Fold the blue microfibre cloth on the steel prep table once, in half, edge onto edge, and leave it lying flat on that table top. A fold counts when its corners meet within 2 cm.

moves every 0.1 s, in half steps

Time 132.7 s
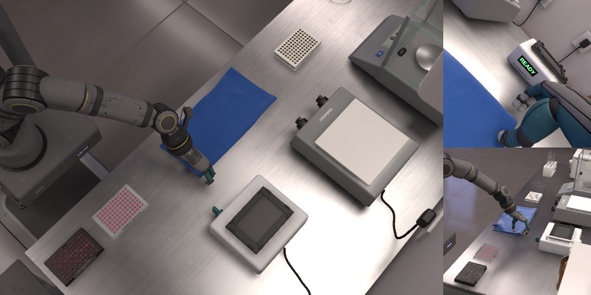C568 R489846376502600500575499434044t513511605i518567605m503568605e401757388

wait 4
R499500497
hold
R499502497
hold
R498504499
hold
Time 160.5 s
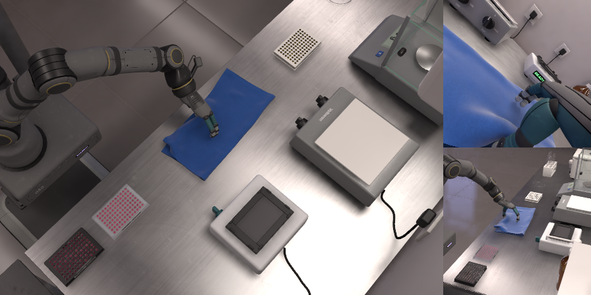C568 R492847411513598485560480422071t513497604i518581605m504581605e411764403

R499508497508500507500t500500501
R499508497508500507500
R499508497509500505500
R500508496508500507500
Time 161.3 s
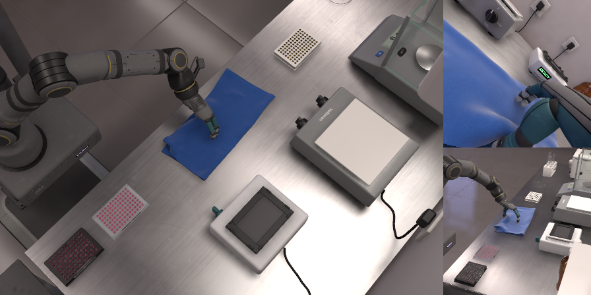C568 R492848412507599492561489421069t513498605i518579605m504580605e411765401

Rt500510502i500491501m500495500
Rt500506501i500495500
Rt500503500i500499500
Rt500500499
Ri500502500
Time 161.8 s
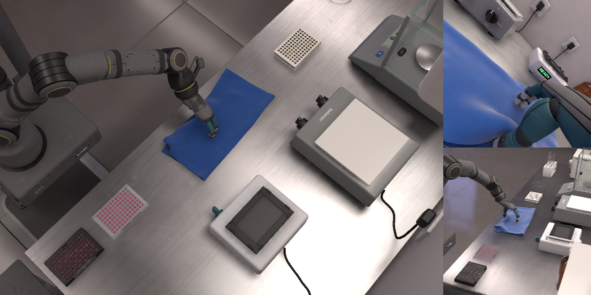C568 R492848412507599492561489421060t513502605i518573606m504576605e411765401

hold
Ri500500499
Rm500499500
hold
R502504497t500499500i500502500m500501500
R503504495t500497500i500506500m500505500
Rt500494500i500510500m500508500
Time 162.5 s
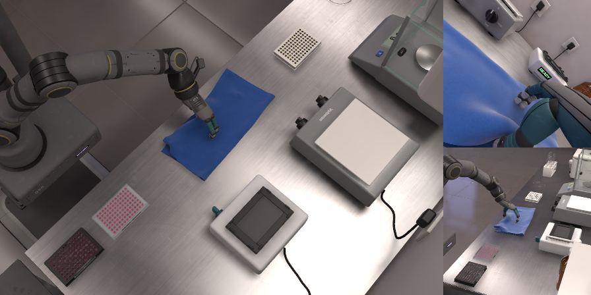C568 R492848411507599492561489421063t513500604i518575605m504577605e412765401

Rm500507500
R500504496t500495500
Rt500496500
hold
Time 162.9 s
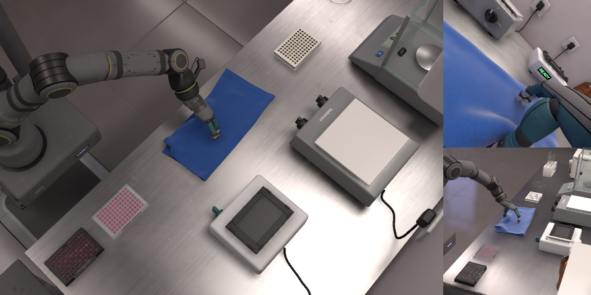C568 R492848411507599492560489421075t512495605i518583605m504583605e412765401

hold
hold
R502504497502500501500t501496499i500504500m500504500
R503506495
Rt501496499
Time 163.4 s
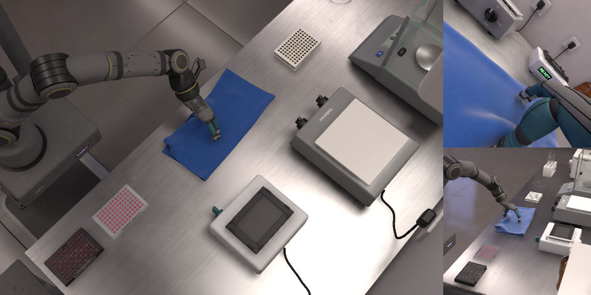C568 R492848411507599493560490421081t512492604i518586605m504585605e412765401

R502504497
Ri500498501m500499500
Rt500507502i500495502m500497500
Rt501513503i500491502m500495500
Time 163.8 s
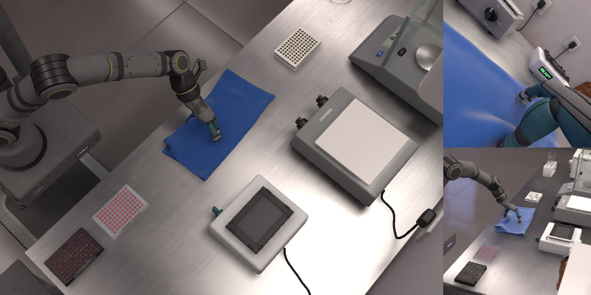C568 R493849410507600493560491421081t512490603i518585606m504585605e412765401

Rt501517503i500490502m500495500
Rt501514503
Rt500508502i500499499m500497500
Rt500502501i500503499
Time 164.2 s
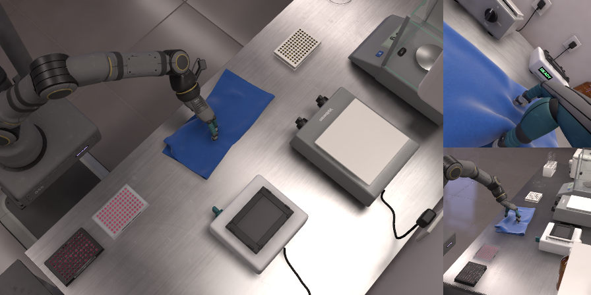C568 R493848411507600493560491421065t512500606i518574608m504581605e412765401

Rt501500500i500505498m500499500
Rt500498500i500506498m500501500
Rt500497499i500507498
Ri500506498m500502500
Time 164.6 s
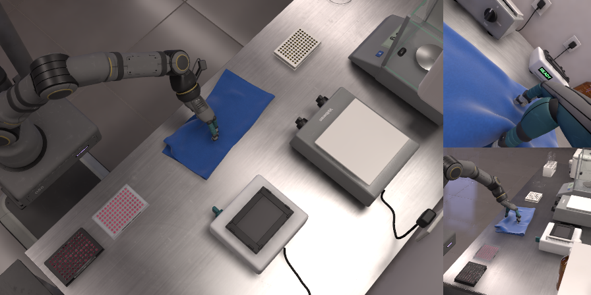C568 R493848410507600493560491421068t512498605i517576608m504581605e412765400

R499506497i500506498
R500506496t501496499i500507498m500503500
R501506494t501494498i500511497m500506500
R501504494498500499500t500492498i501512497m500508500
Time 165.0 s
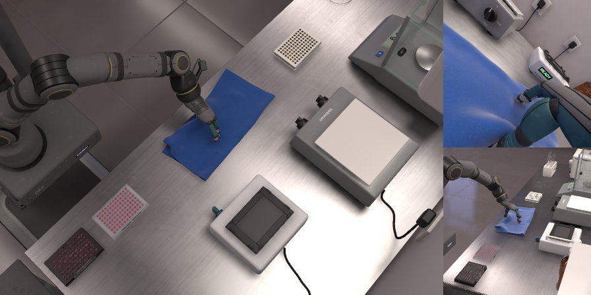C568 R493848410507600493560491421077t513494604i517581607m503585605e412765400

Rt500493498i501511496
Rt500494498m500504499
Ri500504499
Rt501498499
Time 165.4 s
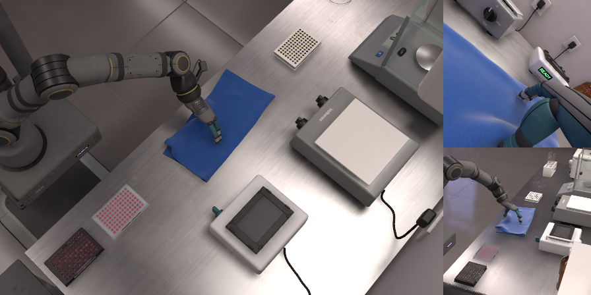C568 R493849410507600493560490421081t512487602i518589604m503590605e412765400

hold
hold
R502504497t501496498i500503498m500503498
R503506495
R504506493502500501500m500503499
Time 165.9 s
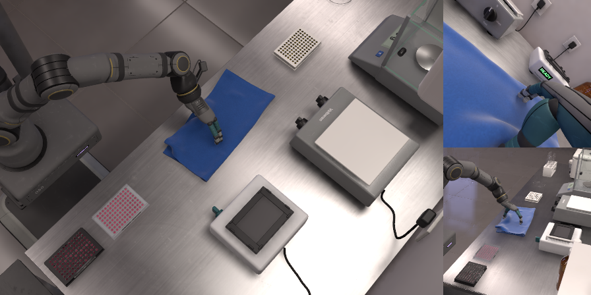C568 R493849410507600493560490421081t513485601i518591603m503592604e412766400

hold
hold
Rt500501500i500496502m500498501
Rt500508502i500492503m500495501
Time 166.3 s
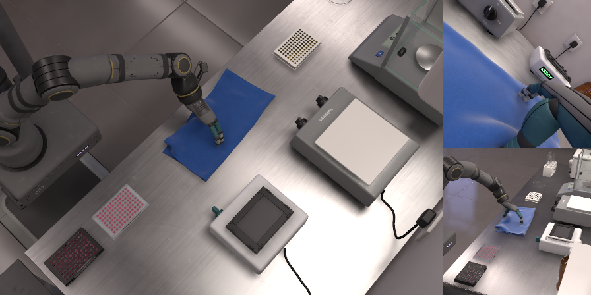C568 R494849409506600494560491421081t513483600i518593602m503594603e413766400

Rt500512504i500489504m500493502
Rt500513503i500490503m500493501
Rt500510503i500492503m500493502
R499504497t500507502i500496501m500495501
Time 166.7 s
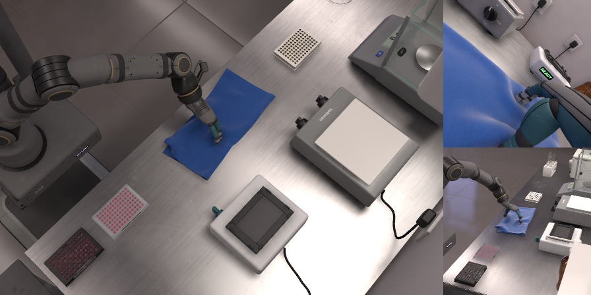C568 R494849409506600494560491421081t512490602i518583606m503587605e413766400

Rt501502501i500499500
Rt501500501i500501500m500499500
hold
Rt500499501i500501500
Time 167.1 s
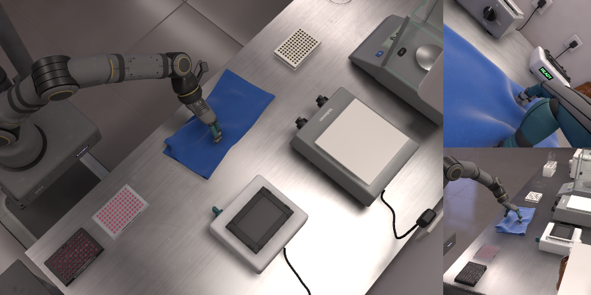C568 R494849409506600494560491421080t512491603i518582606m504584606e413766400

R502510492500498500500t500496499i500505498m500505498
R505514487502498501500t500490496i500514494m500513495
R507518483t501487493i500518491m500518492
R509520484503500502500t499489493i500519490m500516493
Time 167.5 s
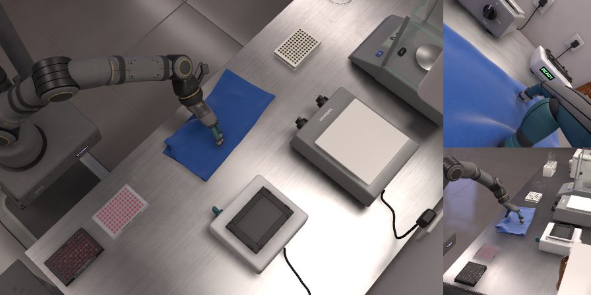C568 R495850408506600495561492421081t513482600i518590604m503594602e413766399

R507518488t498492494i500518488m500512494
Rt498496495i500515487m500507495
Rt500497497i501512488m500505497
Rt501499498i501506490m500502498
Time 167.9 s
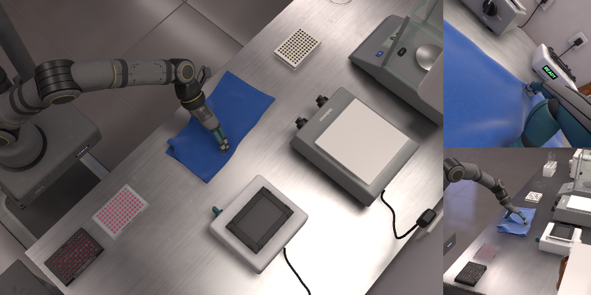C568 R496851407505600496561494421081t511474593i518608592m503606595e414767398

Rt502498499i500497501m500500501
Rt502502502i500496504m500497502
R498502499
Rt501504503i500498503
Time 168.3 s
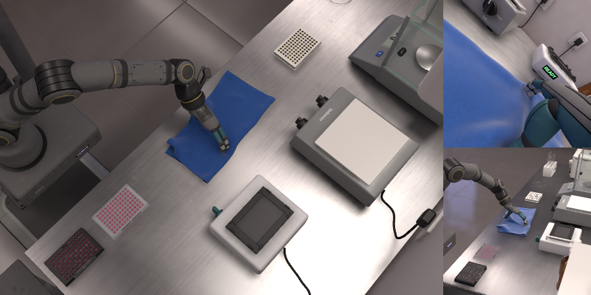C568 R496852407505600496561494421081t512473592i518607592m503605596e414767398

Ri500497503m500498501
Rt501501501i500499500
Rt501506504i500496502m500496502
Rt501510506i500494503m500494503
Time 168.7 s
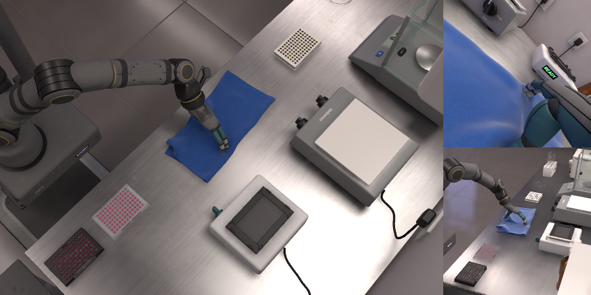C568 R495851407505600496561494421081t512474593i518603594m503603597e414767398

Rt501512506i500493503m500494502
Rt501511506i500494503m500494502
Rt501510506
hold
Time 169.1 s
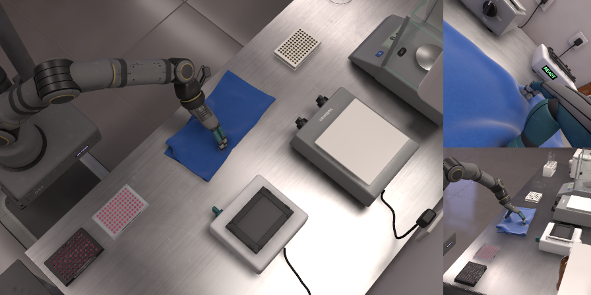C568 R495851407505600497561494421081t513478597i518597598m503598599e414767398

Rt500509504i500498501
Rm500497502
R500508496497500498500t500507503i500499501
R500508496495500497500t500504502i500501501m500498502
R499506497493500496500t500502501i500502500
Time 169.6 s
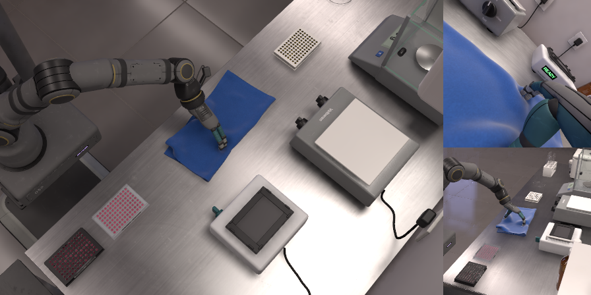C568 R495851407505600496561494421081t513480598i518597598m503597600e414767398

R499506497
R499506497493500496500m500498501
R500504496493500496500t500501500m500499501
R500504496491500495500
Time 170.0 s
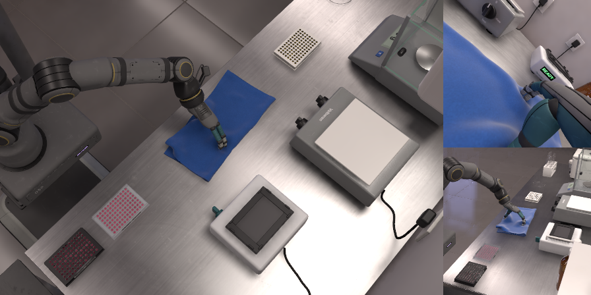C568 R495850407506600494561492421081t513480598i518599598m503596601e413766399

R500504496491500495500
R500504496491500495500t500500501
R500504496491500495500
R500504496
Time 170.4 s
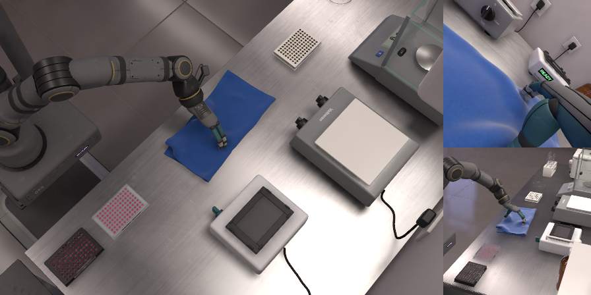C568 R495850407508599492561488421081t513479598i518599598m503596601e413766400

Rt499501500
Rt499498498i500504498m500507496
Rt498497497
R501500498500500500500t497497497
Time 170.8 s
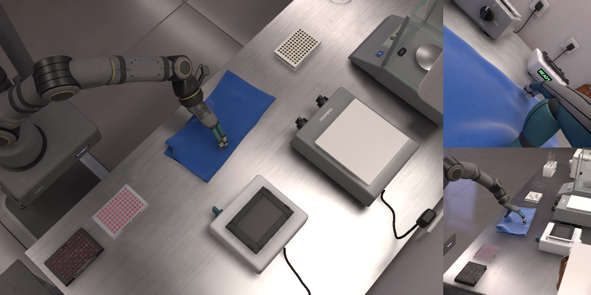C568 R496850407509599490560487421081t513478597i518600597m503599600e413766400

Rt499498497
hold
hold
hold
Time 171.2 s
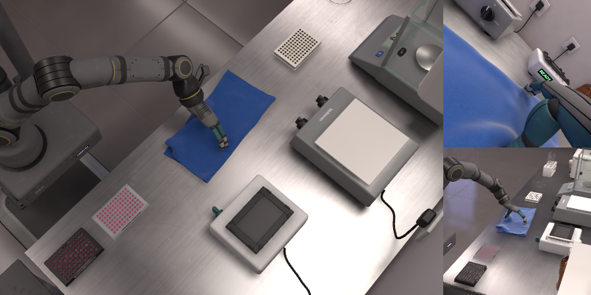C568 R496850407508599491560488421081t512475593i518602596m503603597e413766400

R498492499t501500502
R496486500
R495482501t501500501
R495480501
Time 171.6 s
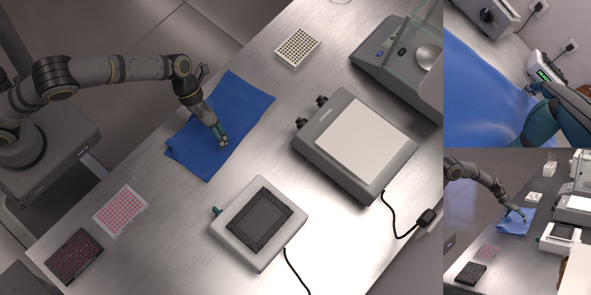C568 R495848407509599491561487421081t512475595i518602596m503603597e412766400

R492480502t500501500
R490478501
R488478500
R488478500
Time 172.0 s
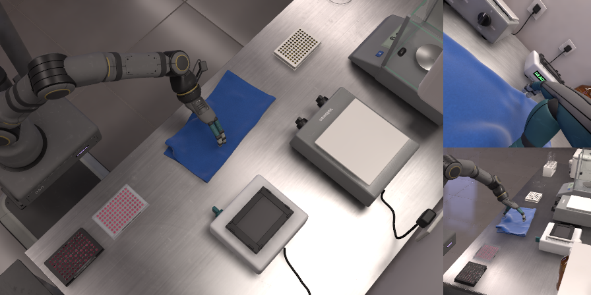C568 R494845407509599491561487421081t513476595i518602596m503603597e411764400

R491484499
hold
hold
hold
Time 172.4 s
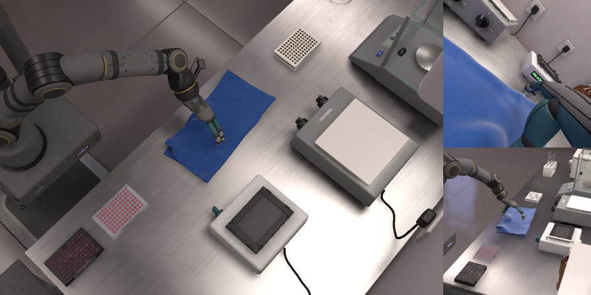C568 R493843408509599491560487421081t513476595i518602596m503603597e410763400

R488496493502496501500t500502502i500496503m500497502
R476492486502494501500t500508505i500490506m500491506
R463488481503490502500t500512507i500486508m500487508
R454484475502488504500i500486507m500487506
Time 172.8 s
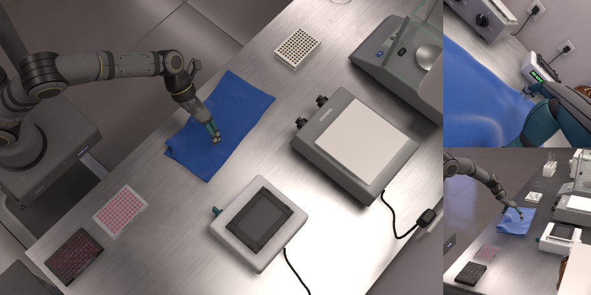C568 R491843407509599491562488423081t512480598i518597600m503598601e407760398

R447484471502486504500i500487504m500487503
R441484470502484504500t500505503i500488502m500487501
R438490468504484505500t500509502i500489500m500488500
R437494470504482505500t500511502i500489500m500488500
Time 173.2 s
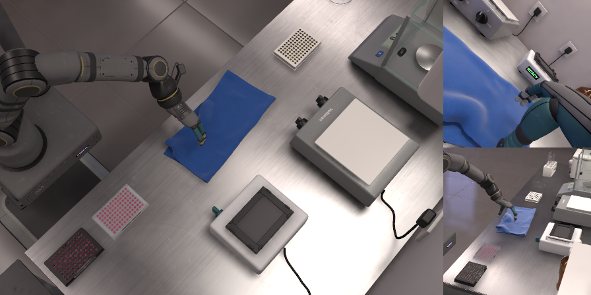C568 R482840402508600494569490428077t512490603i518579606m504580605e397754396

R437498470504482505500t500513501i500489500m500488500
R437502470504482505500i500495500m500495500
R438506471504484505500t500507499i500496500m500495500
R441508470502486504500t500505499i500498500m500497500
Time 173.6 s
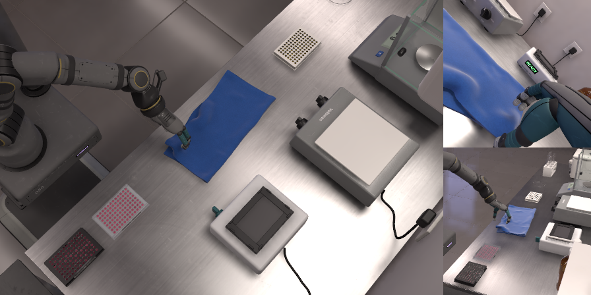C568 R472840398506600497576493435054t512504605i518570605m504571605e387749395

R448508474502488504500t500502500i500499500m500499500
R457508479503490502500t500503500i500495499m500497499
R470506485t500501500i500499500m500499500
R483504490502496501500t500503500
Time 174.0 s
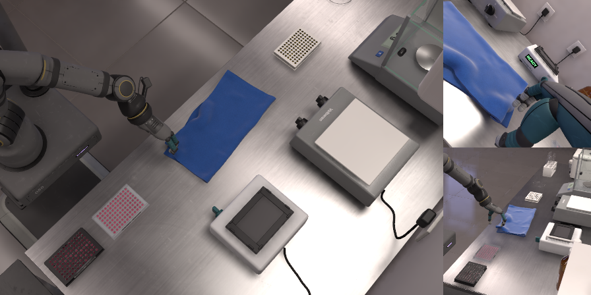C568 R464842394505600498580495440047t513507605i518566605m504568605e379747396

Rt500504499
Rt500505500i500497500m500498500
Rt500501500i500501500m499500500
Rt500501500i500501500m500501500
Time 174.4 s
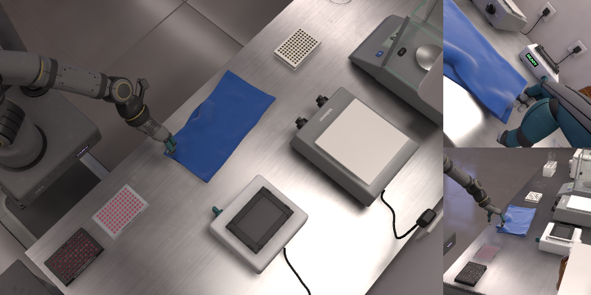C568 R464842394504600498580496441044t513511605i518566605m503567605e379747396

R501498498500498500500t500498500i500504500m500503500
R506498497500494500500t500493500i500508500m500508500
R513498494500486500500t500487500i500513500m500513500
R522498490500480500500t500483500i500517500m500517500
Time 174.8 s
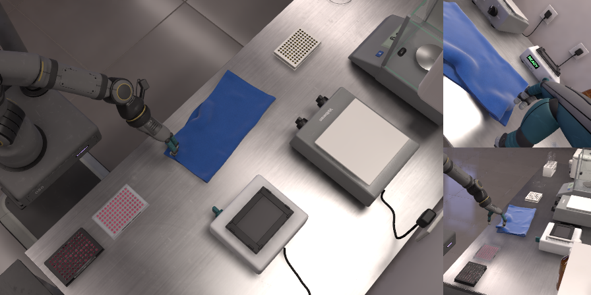C568 R465842393504600499583495444062t512502605i518577606m503577605e379747395

R528498488500474500500t500482498i500517498m500518499
R530500488498470499500
R533500487498468499500
R534502485499466497500
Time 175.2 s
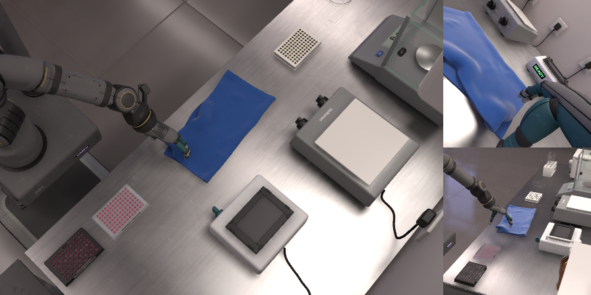C568 R470842392505600498591495458081t512488603i518591604m503592605e381748394

R536506486501464498500
R534508485501464498500
R533510487501464498500
R531510486499466497500
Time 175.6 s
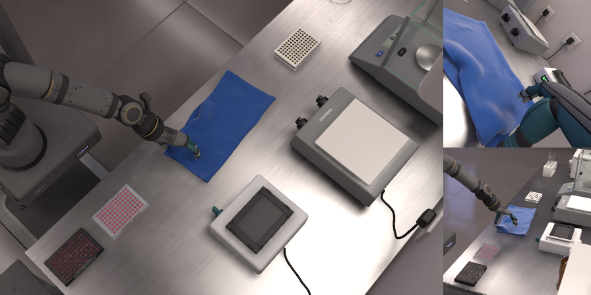C568 R475843390505600500597495476081t512487602i518591604m503592604e385749391

R529510487499468497500
R525510489500472500500
R520508489500476500500
R514506492501484498500
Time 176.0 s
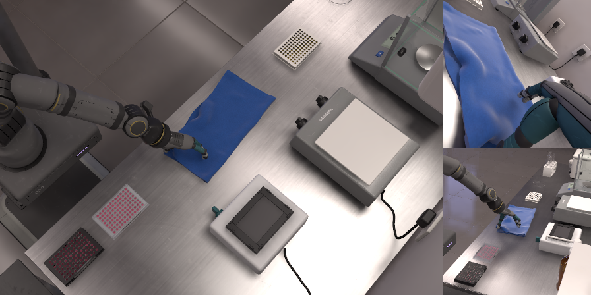C568 R479845388505600500599495491081t512487602i518591604m503592604e388751386

hold
hold
hold
hold
R500502500
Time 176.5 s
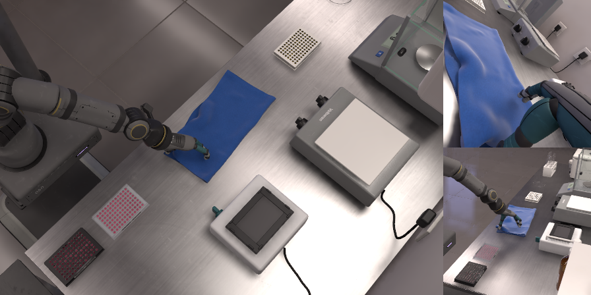C568 R480845388506600500600494494081t512487602i518591604m503592604e389751384

R500506500
R501508503
R501510503
R500510504
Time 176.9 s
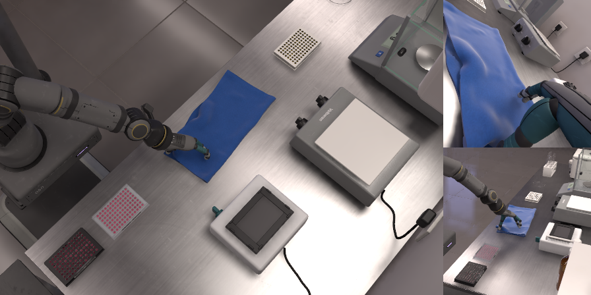C568 R480846388506600501600494494081t512487602i518591604m503592604e390751385

R500510504
R499508502
hold
hold
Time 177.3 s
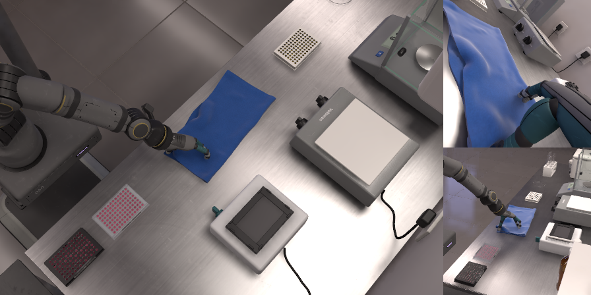C568 R480848389506600501600494494081t512487602i518591604m503592604e391752386

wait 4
R499500497
R501502498
hold
R501502498
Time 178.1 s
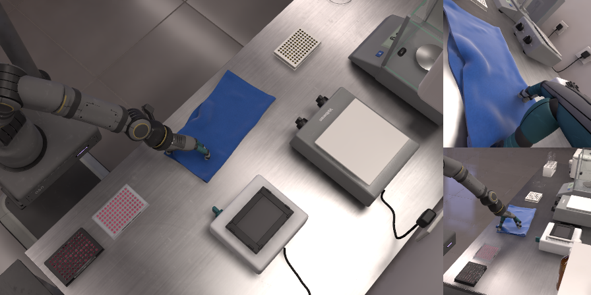C568 R481848389506600500600494494081t512487602i518591604m503592604e391752386

R499502497
R499502497
R499504497
hold
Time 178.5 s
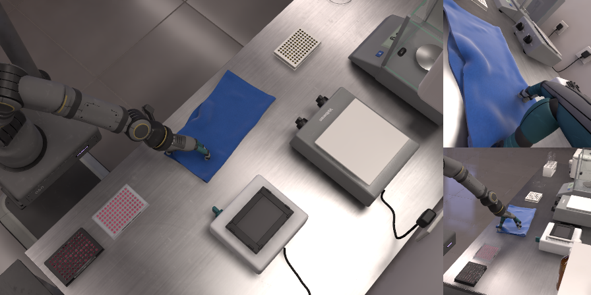C568 R481849389506600501600494494081t512487602i518591604m503592604e391752386

hold
R498502499
R498504499
hold
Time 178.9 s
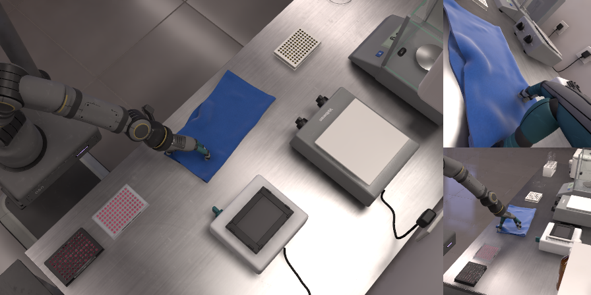C568 R480849389506600500600494494081t512487602i518591603m503592604e392752386

hold
R498504496t501500500
hold
R498506496t501500499
Rt501501499
Ri500500499
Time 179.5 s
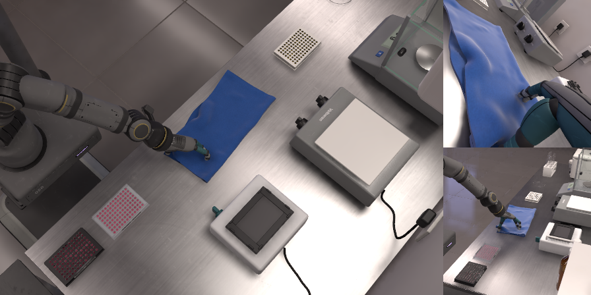C568 R480849389506600501600494494081t512486601i518592603m503593604e392752386

hold
Rt501500500i500497501m501498500
Rt501505502i500494503m500496501
Rt501510503i500490504m500494501
